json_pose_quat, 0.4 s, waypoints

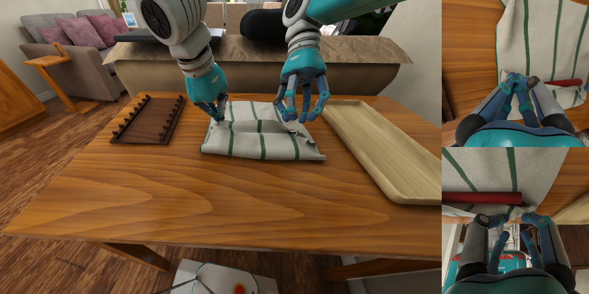R 455 -103 66, -66 -7 -75, -45 -76 47, 33, tips 0 -24 123, 22 0 125, 0 23 124, -24 0 123. L 472 75 38, 29 -22 -93, 75 -56 37, 0, tips 0 5 124, 6 0 128, 0 -6 128, -6 0 127. Base. Head 10 45. Camera 158 14 242, 70 12 -71, 17 -98 0
{"right": {"position": [0.455, -0.103, 0.066], "rotation": [0.154, 0.881, -0.310, -0.322], "gripper": 0.033, "thumb": [0.000, -0.024, 0.123], "index": [0.022, 0.000, 0.125], "middle": [0.000, 0.023, 0.124], "ring": [-0.024, 0.000, 0.123]}, "left": {"position": [0.472, 0.075, 0.038], "rotation": [0.167, 0.878, 0.441, 0.082], "gripper": 0.000, "thumb": [0.000, 0.005, 0.124], "index": [0.006, 0.000, 0.128], "middle": [0.000, -0.006, 0.128], "ring": [-0.006, 0.000, 0.127]}, "base": [0.000, 0.000, 0.000], "head": [0.175, 0.784]}

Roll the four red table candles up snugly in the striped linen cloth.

{"right": {"position": [0.445, -0.103, 0.086], "rotation": [0.129, 0.899, -0.315, -0.274], "gripper": 0.037, "thumb": [0.000, -0.026, 0.123], "index": [0.025, 0.000, 0.123], "middle": [0.000, 0.024, 0.124], "ring": [-0.025, 0.000, 0.124]}, "left": {"position": [0.471, 0.074, 0.038], "rotation": [0.165, 0.879, 0.440, 0.080], "thumb": [0.000, -0.010, 0.115], "index": [-0.019, 0.000, 0.113], "middle": [0.000, 0.020, 0.113], "ring": [0.021, 0.000, 0.113]}}
